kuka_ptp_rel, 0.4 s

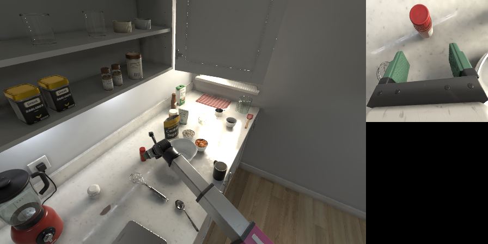R joints 15 105 205 189 0 -63 0, 929 -262 122, 65 -17 -74, -26 -97 0, 75. Camera 364 374 941, 40 -72 -57, -86 -51 4

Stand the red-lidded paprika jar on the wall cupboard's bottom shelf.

PTP_REL {A1 -0.34, A2 -3.23, A3 4.9, A4 5.1, A5 -0.14, A6 11.97, A7 0.58}
